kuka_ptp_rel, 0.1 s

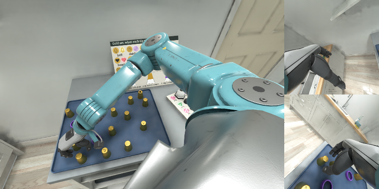R joints 87 38 -112 117 45 -39 45, 410 -60 896, 0 0 -100, 58 82 -1, 50, tips 15 15 125, 21 79 126, 4 79 125. L joints 124 26 -54 64 67 -115 31, 521 226 1426, 0 0 -100, -100 0 0, 96, tips 15 12 123, 21 -106 124, 4 -106 125. Torso joints 346. Base. Head -52 46. Camera 105 -63 1403, 43 -55 -72, -79 -62 0

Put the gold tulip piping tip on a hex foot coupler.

R: PTP_REL {A1 -1.25, A2 -0.74, A3 -0.07, A4 -1.34, A5 -0.79, A6 0.62, A7 -0.27}
R: GRIP(49.4)
